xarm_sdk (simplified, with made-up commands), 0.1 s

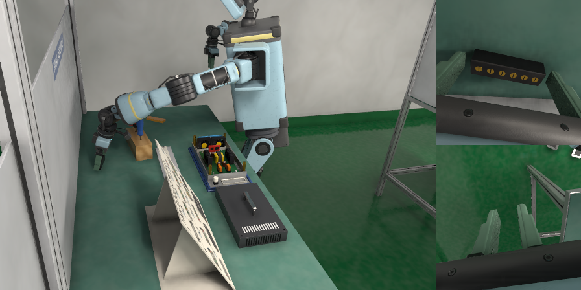R 259 -449 182, 0 1 -100, -49 87 1, 24. L 573 508 22, 26 5 -96, -18 98 0, 108. Base. Camera -27 1754 806, 8 -88 -46, -99 -13 6
right.set_servo_cartesian([258.7, -448.8, 181.7, 179.6, 0.2, -150.5])
right.set_gripper_position(186)
left.set_servo_cartesian([572.6, 508.4, 22.3, 179.8, 15.4, -169.7])
left.set_gripper_position(834)
base.move(0.0, 0.0, 0.0)

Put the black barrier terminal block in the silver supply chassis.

right.set_servo_cartesian([258.6, -448.8, 181.5, 179.6, 0.1, -150.5])
left.set_servo_cartesian([571.9, 508.3, 22.2, 179.8, 15.4, -169.7])
